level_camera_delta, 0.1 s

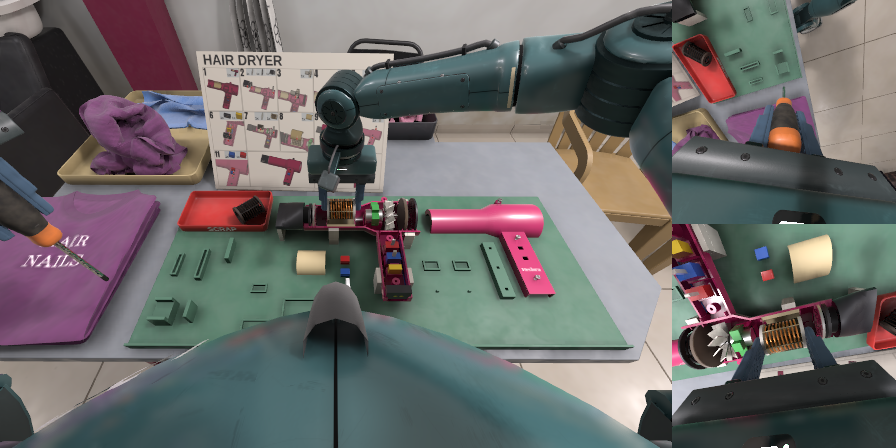R 10 407 376, 0 100 0, -100 0 1, 54. L -331 225 190, 0 100 1, -50 1 -86, 29. Base. Head 0 52. Camera 509, 0 78 62, 100 0 0

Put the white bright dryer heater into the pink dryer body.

R500503500500500500490 L500500500500500500471
